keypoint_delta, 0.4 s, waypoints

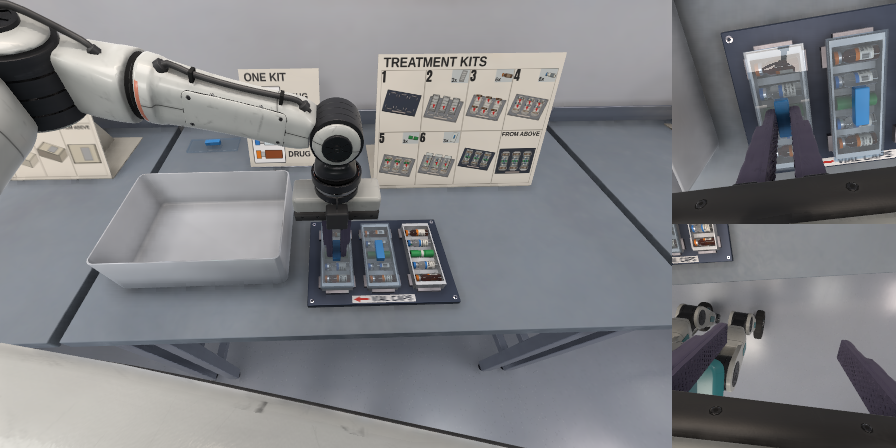R 362 167 84, 0 100 0, 98 0 -17, 128. L 1 438 279, 0 100 0, 100 0 2, 15. Base. Head 10 52. Camera 490, 0 79 61, 100 0 0

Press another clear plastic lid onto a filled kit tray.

R500500500 L500504500515499500485499500 B500500500
